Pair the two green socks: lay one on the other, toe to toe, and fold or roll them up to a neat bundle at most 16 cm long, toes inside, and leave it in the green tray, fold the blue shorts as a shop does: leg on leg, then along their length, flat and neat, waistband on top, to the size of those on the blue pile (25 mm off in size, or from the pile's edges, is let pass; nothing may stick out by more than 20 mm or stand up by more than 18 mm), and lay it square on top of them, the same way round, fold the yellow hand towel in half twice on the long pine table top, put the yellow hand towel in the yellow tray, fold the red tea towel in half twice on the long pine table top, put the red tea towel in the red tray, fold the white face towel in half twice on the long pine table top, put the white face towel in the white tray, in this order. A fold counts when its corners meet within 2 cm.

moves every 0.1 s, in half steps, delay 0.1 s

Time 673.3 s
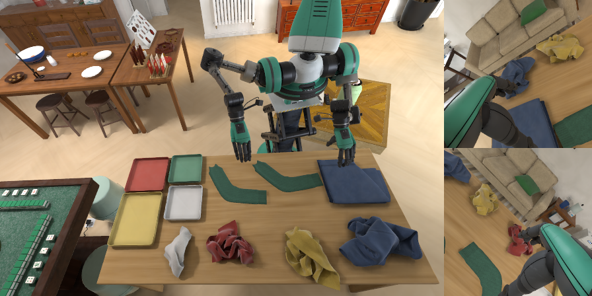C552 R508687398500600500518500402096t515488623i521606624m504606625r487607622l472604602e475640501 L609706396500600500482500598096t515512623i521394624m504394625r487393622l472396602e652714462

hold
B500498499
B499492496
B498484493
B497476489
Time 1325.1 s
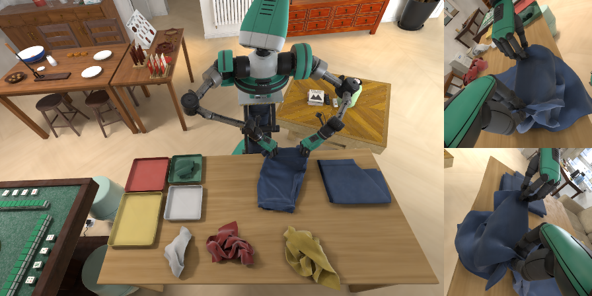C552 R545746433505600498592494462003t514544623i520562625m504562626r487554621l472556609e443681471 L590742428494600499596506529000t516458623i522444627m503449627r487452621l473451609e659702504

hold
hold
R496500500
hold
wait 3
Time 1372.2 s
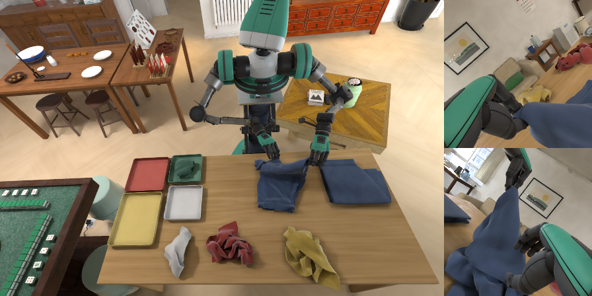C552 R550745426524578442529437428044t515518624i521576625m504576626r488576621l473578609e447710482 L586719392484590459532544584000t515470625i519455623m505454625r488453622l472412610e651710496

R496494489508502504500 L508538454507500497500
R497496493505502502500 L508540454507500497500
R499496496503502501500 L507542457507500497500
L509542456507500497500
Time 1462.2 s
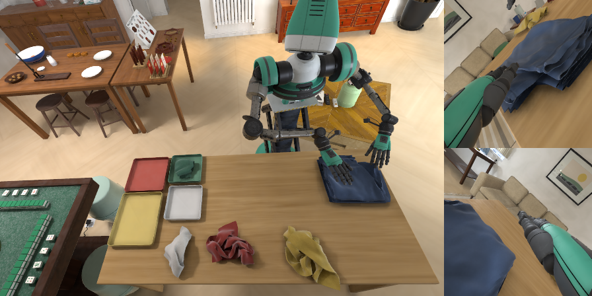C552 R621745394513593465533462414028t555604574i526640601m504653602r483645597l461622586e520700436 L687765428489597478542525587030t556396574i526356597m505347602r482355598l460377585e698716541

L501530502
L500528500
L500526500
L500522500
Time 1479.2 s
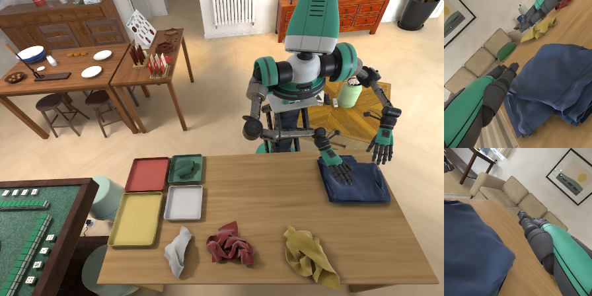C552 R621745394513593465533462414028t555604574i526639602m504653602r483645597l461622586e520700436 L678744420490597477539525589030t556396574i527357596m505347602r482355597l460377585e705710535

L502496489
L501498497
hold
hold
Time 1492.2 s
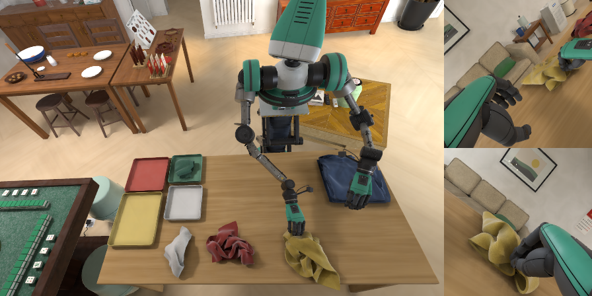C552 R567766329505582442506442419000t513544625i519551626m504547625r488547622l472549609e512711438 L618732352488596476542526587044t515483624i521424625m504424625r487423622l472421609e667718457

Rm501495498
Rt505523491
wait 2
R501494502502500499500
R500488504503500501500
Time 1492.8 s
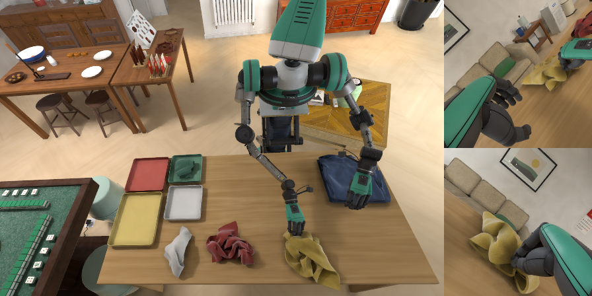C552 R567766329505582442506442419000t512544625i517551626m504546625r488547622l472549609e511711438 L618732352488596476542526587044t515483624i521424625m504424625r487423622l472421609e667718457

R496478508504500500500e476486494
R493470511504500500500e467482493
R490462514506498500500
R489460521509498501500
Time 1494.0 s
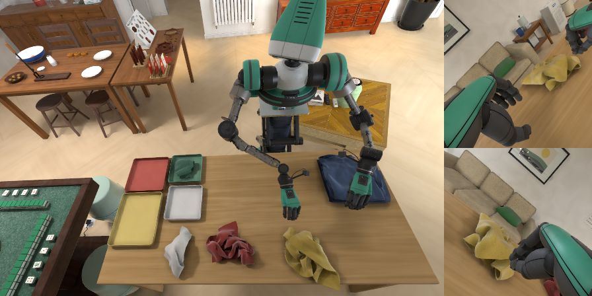C552 R560748343505590456509455411000t514541625i521550626m504550625r488551622l472553609e489702439 L618732352488596476542526587044t515483624i521424625m504424625r487423622l472421609e667719457

R480486537509498501500t502512496i499496498m500498499e464484511
R482492532508498499500t503510497
R489492521506498500500t503509498i500498499m501499500
R492496514t503511497i500497499m501499500
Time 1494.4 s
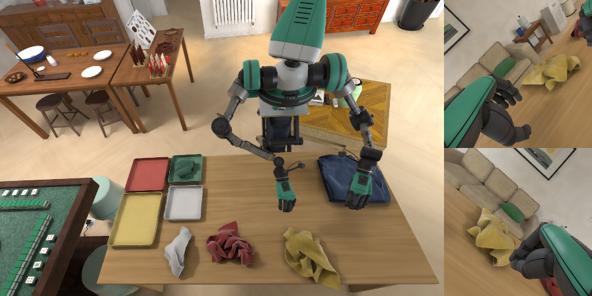C552 R556745351505592461511461409000t513542624i521549625m503549625r488551622l472553609e481699442 L618732352488596476542526587044t515483624i521424625m504424625r487423622l472421609e668719457

R498498507t503510497
Rt502504499i500500499m500500499
Rt502505498
Rt502506498i500498499
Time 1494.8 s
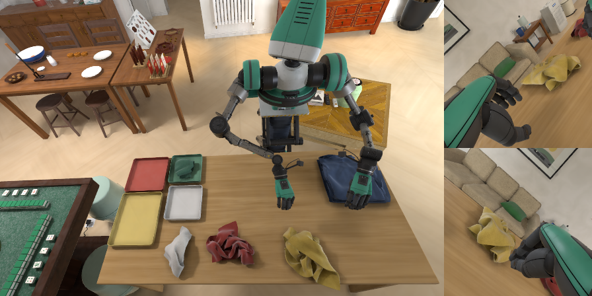C552 R555745353505593463511462408000t513542625i521550625m504550625r488551622l472553609e480698443 L618732352488596476542526587044t515483624i521424625m504424625r487423622l472421609e668719457

Rt502510497i500497499m500498500
Rt503512496i499496498m500498499
Rt502509497i499497499m500498500
Rt502505498i500499499m500499499
Rt503509497i500496498
Ri500496498m500498499
Ri499497498
Rt503508498i499498499m500499500
Rt503507498i500499499
Rt503510497i500498499
Rt503509497
Rt502505499i500500499
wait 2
Rt502504499i500501500m501500500
Rt502503499m500501500
hold
Rt502506498i500500499m500499500
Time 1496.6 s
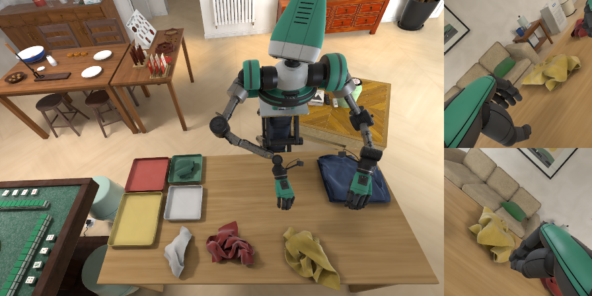C552 R555745353505593463511462408000t513541625i521549625m504550625r488551622l472553609e480698443 L618732352488596476542526587044t515483624i521424625m504424625r487423622l472421609e667719457

Rt503509497i500499499m500498499
hold
Rt503507498m500499499
hold
hold
Rt503508498
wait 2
Rt502506499m500499500
Ri499500500
Rt502504499
Rt502502499i500502500m501500500
Rt503504498i500499499m500499499
Rt503507498i500498499
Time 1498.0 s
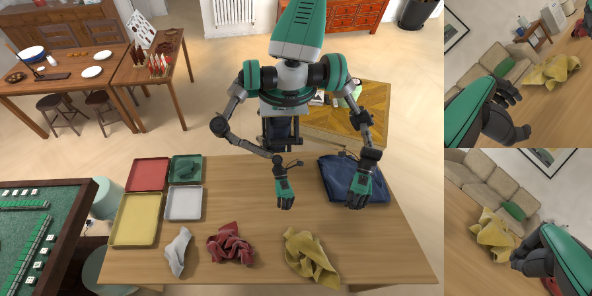C552 R555745353505593463511462408000t513542625i521550625m504550625r488551622l472553609e480698443 L618732352488596476542526587044t515483624i521424625m504424625r487423622l472421609e667719457

Rt503512496i500496498m500497498
Rt503513496
Rt503509497i500498499m500498499
Rt503507498i500499500m500499500
R500500500t503506498i500502500m501500500r500501500l500501501
R504504494498500501500t503496500i500510502m500509501r499509501l498509502
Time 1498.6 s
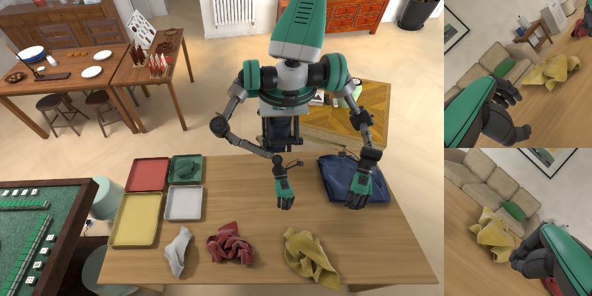C552 R555745353505593463511462408000t513542625i521549625m504550625r488551622l472553609e480698443 L618732352488596476542526587044t515483624i521424625m504424625r487423622l472421609e667719457

R510510488496500500500t502481501i501521502m499523503r499521501l499518502
R519520476493502498500t502474500i500528500m500524500r500524500l501525500
R526530467489502500500t501477500m500516499r501517499
R530538459487502499500t500487499m501510498r501510499
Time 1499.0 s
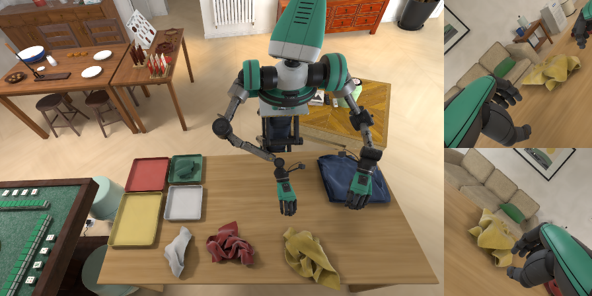C552 R558748349505591459511459409032t515524625i522570627m504572626r487572623l471574611e483700442 L618732352488596476542526587044t515483624i521424625m504424625r487423622l472421609e667719457

R531540457487504499500l501504499
R529538457489504498500l500502499
R524536461491502499500m500501500e555516488
R517536466494502500500e550510490
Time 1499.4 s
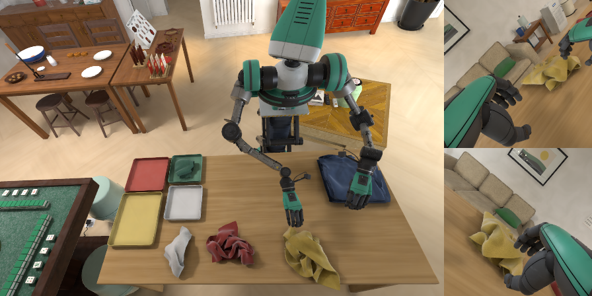C552 R564756340505588452509452413048t515515624i521578626m504579625r488579622l473580609e495706439 L618732352489596476542526587044t515483624i521424625m504424625r487423622l472421609e667719457

R512534470
R510534475499502498500
R508532476499504498500
R507528478
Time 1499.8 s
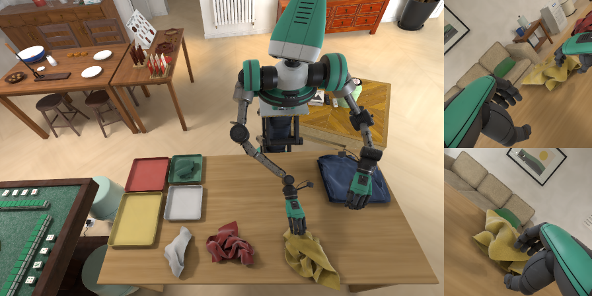C552 R567764333505587451507450414048t515515624i521578626m504579625r488579622l472581609e505708437 L618732352489596476542526587044t515483624i521424625m504424625r487423622l472421609e667719457

R506520481
R503512480
R503506480
R502502482
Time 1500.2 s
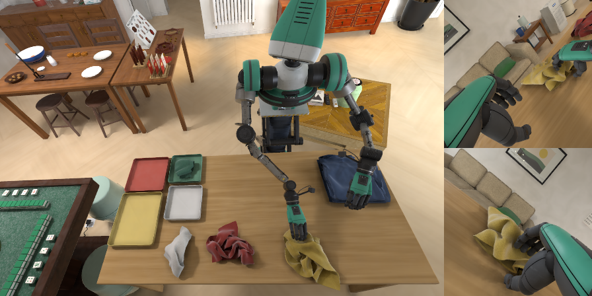C552 R568768329504587450506450414048t515515624i521578626m504579625r488579622l472581609e513709437 L618732352488596476542526587044t515483624i521424625m504424625r487423622l472421609e667719457

R500502487
R499502492
R498502494
hold
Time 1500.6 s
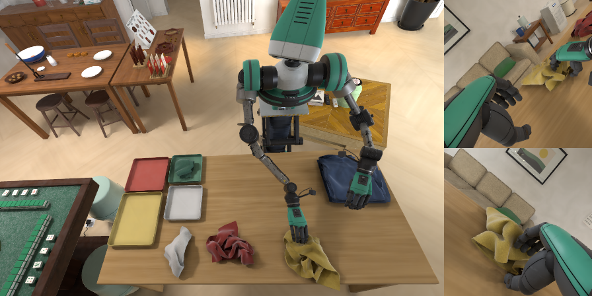C552 R568768326504587450506450414048t515516624i521578626m504579625r488579622l472581609e517708436 L618732352488596476542526587044t515483624i521424625m504424625r487423622l472421609e667719457

hold
R500502500
Rt500504500i500496500m500496500r500496500l500495500
Rt500505500i500495500m500495500r500494500l500494500
Ri500495500m500495500l500494500
Rt500504500i500494500m500495500r500494500l500494500
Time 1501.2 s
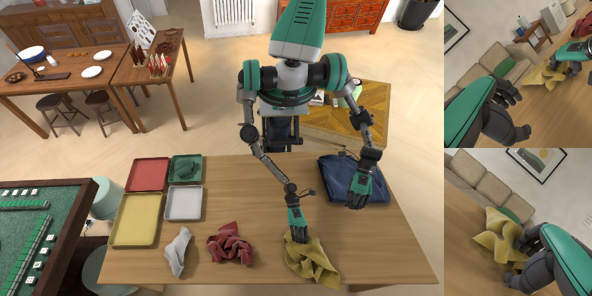C552 R568768326504587450506450414042t515518624i521575626m504576625r488576622l472577609e517708436 L618732352488596476542526587044t515483624i521424625m504424625r487423622l472421609e667719457

R500498500t500504500i500494500m500495500r500494500l500494500
Ri500494500m500495500r500494500l500494500
Rt500504500i500494500m500495500r500494500l500495500
Rt500504500i500494500m500495500r500494500l500495500
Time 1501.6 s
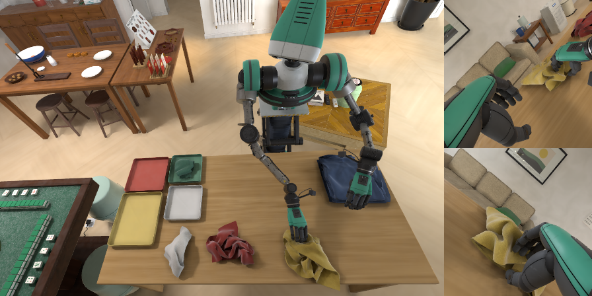C552 R568768326504587450506450414031t515523624i521568626m504570625r488569622l472570609e517708436 L618732352488596476542526587044t515483624i521424625m504424625r487423622l472421609e667719457

Rt500504500i500494500m500495500r500494499l500495500
Rt500504500i500494500m500495500r500494499l500495500
Rt500505500i500494500m500495500r500494500l500495500
Rt500505500i500494500m500495500l500495500
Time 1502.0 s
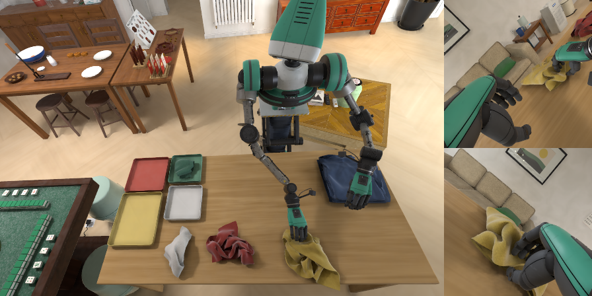C552 R568768326504587450506450414021t515527624i521561626m504564625r488562621l472564609e517708436 L618732352488596476542526587044t515483624i521424625m504424625r487423622l472421609e667719457

R500500500t500505500i500494500m500495500r500495500l500495500
R499500498t499505500i500493500m500495500r500494500l501495500
R500500496t499505500i500493499m500495500r500494500l501495500
Rt500505500i500492498m500495500r500494500l500495500
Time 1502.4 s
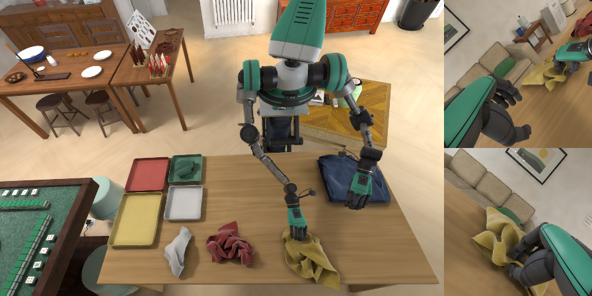C552 R568768326504587450506450414009t515532624i521555626m504558625r488556622l472558609e518708436 L618732352488596476542526587044t515483624i521424625m504424625r487423622l472421609e667719457

R501500497t500506500m500495500r500494499l500495500
R500500496t500507500m500495500r500495499l500495500
R500500494t500508499m500495500l500496500
R500500494t500504499m500494500r500498500
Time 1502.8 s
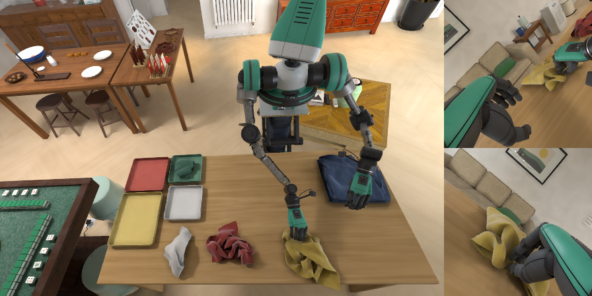C552 R568768325504587450506450414001t515535626i522551626m504552626r487549622l472552609e519708435 L618732352488596476542526587044t515483624i521424625m504424625r487423622l472421609e667719457

R500500496t501512496i499494498m500497498
R500498496t502520493i498490496m500495496
Rt503527490i498487495m500494496
R499500498
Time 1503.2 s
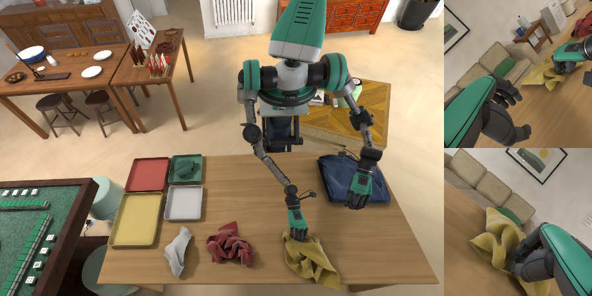C552 R568768324504587450506450414000t515536625i522550626m504550626r487547622l472549609e521708435 L618732352488596476542526587044t515483624i521424625m504424625r487423622l472421609e667719457

Rm501494497
Rt502525490
Rt502526490m501494497
hold
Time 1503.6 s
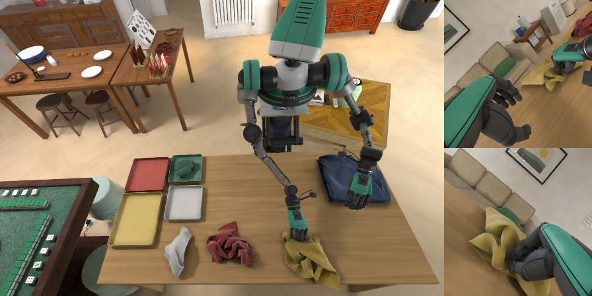C552 R568768324504587450506450414000t515537625i524549625m504550626r488546621l472549609e521707435 L618732352488596476542526587044t515483624i521424625m504424625r487423622l472421609e667719457

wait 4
R500494500
R499488503
R496478508
R494470513503500501500
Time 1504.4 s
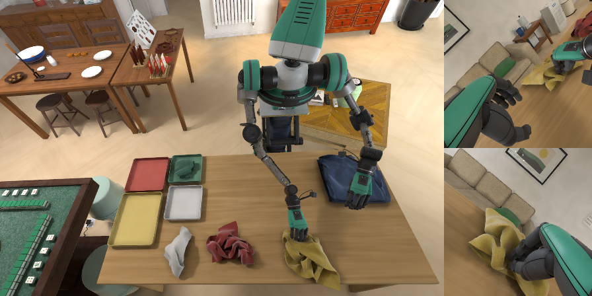C552 R568767324504587450506450414000t515538625i524549625m504550626r487547621l472549609e520707435 L618732352488596476542526587044t515483624i521424625m504424625r487423622l472421609e667719457

R491460516503498501500e449486494
R491456521503498501500
R488458524504498500500
R488464526
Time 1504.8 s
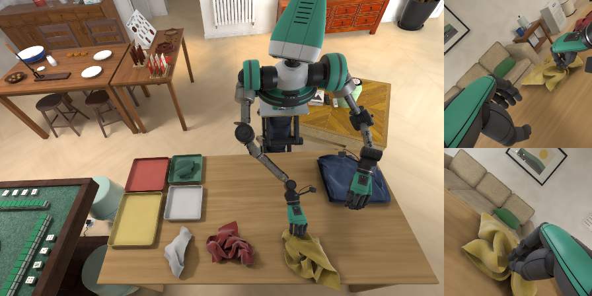C552 R566760327504587451507451413000t515538625i524550625m504550626r487547622l472549609e510705434 L618732352488596476542526587044t515483624i521424625m504424625r487423622l472421609e667719457

R487468528504498500500
R487472533506498500500
R483472534506498500500
R482474537506498500500
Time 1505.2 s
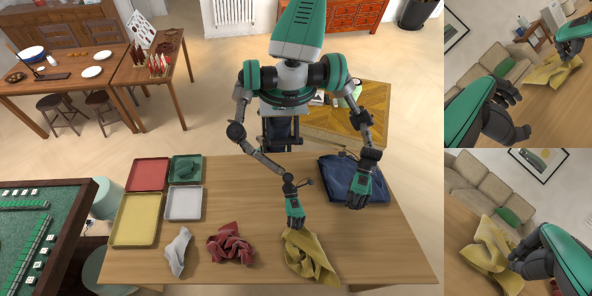C552 R564753333504589454508454412000t515538625i524550625m504550626r487547622l472549609e499703436 L618733352488596476542526587044t515483624i521424625m504424625r487423622l472421609e667719457

R482474539506498500500e454482509
R481476541506498500500
R481480546507498502500
R479484546507498502500
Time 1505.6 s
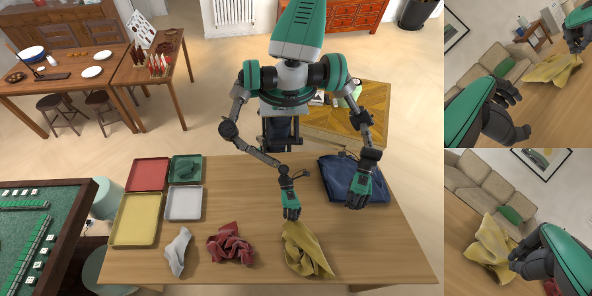C552 R560747342505590458509457410000t515538625i524549625m504550626r487547622l472549609e489700438 L618733352488596476542526587044t515483624i521424625m504424625r487423622l472421609e667719457

R481490541507498502500
R484494536
R490496525504498500500
R493498515
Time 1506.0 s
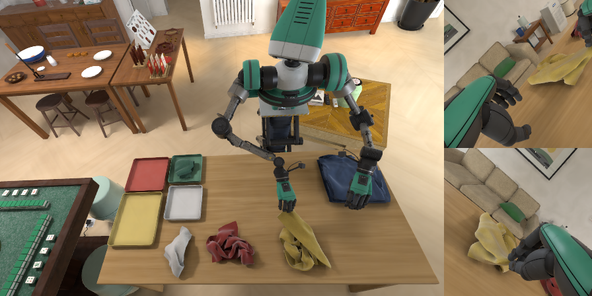C552 R556745351505592461511461409000t515538625i524549625m504550626r487547622l472549609e482699442 L618732352488596476542526587044t515483624i521424625m504424625r487423622l472421609e667719457

R498498507
hold
R500498500
hold
